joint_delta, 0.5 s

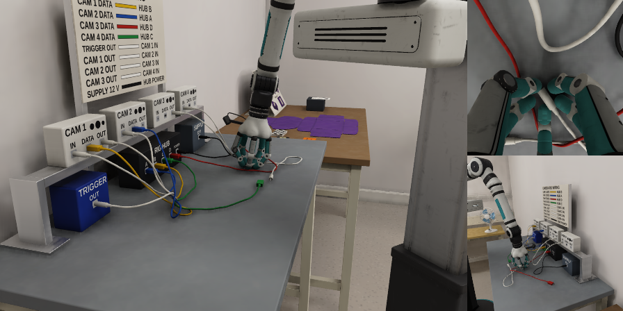R joints 0 70 90 30 20 76, 593 47 18, 4 17 -98, -24 -96 -18, 26, tips 0 -21 145, 18 -6 146, 13 17 146, -13 17 146, -20 -7 146. Torso joints 930. Base. Camera -434 651 401, 84 -45 -29, -47 -88 0

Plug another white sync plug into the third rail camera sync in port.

R576521500826597125499t500500501i501500500m499500500r500500500l500500500
